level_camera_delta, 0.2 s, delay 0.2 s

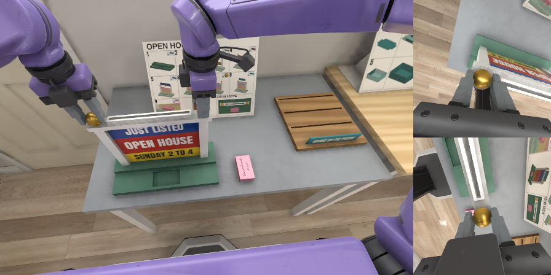R -10 345 325, 0 100 0, -10 0 99, 32. L -278 345 294, 0 100 0, 97 0 26, 31. Base. Head -6 56. Camera 1383, 0 83 56, 100 0 0

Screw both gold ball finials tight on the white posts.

R501500500500602500468 L500500500500602500469
